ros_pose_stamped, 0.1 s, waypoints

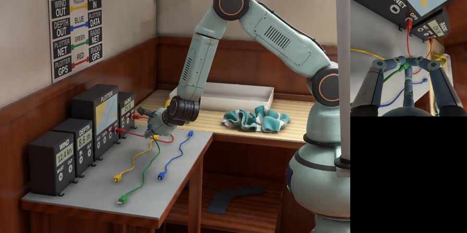R 546 -75 899, 60 -60 -52, -43 -80 43, 11, tips 0 -16 146, 8 4 143, -14 7 146. Base. Camera 15 1644 1487, 24 -93 -29, -97 -26 2
pose: {position: {x: 0.5459, y: -0.0752, z: 0.8991}, orientation: {x: 0.865, y: -0.112, z: 0.388, w: 0.299}}
gripper: {position: 0.0107}
thumb: {thumb_x: 0.0000, thumb_y: -0.0157, thumb_z: 0.1458}
index: {index_x: 0.0075, index_y: 0.0043, index_z: 0.1431}
middle: {middle_x: -0.0137, middle_y: 0.0075, middle_z: 0.1456}
base: {forward: 0.0000, left: 0.0000, turn_left: 0.000}

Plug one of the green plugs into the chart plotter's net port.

pose: {position: {x: 0.5654, y: -0.0708, z: 0.9013}, orientation: {x: 0.867, y: -0.037, z: 0.419, w: 0.267}}
gripper: {position: 0.0000}
thumb: {thumb_x: 0.0000, thumb_y: -0.0077, thumb_z: 0.1418}
index: {index_x: 0.0035, index_y: 0.0023, index_z: 0.1401}
middle: {middle_x: -0.0057, middle_y: -0.0015, middle_z: 0.1406}
base: {forward: 0.0003, left: -0.0004, turn_left: 0.001}
